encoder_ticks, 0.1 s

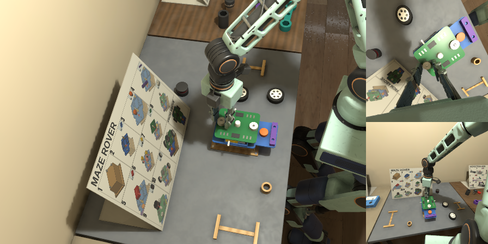R joints 20 22 53 121 -24 48 149, 386 167 115, 0 0 -100, -98 20 0, 33. Torso joints 305. Base. Camera 148 757 1140, 28 -44 -85, -90 -42 -8
2279,2295,2648,3424,1778,2592,3739,33,305,0,0,2048

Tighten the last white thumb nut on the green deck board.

2329,2327,2715,3422,1732,2613,3501,33,305,0,0,2048
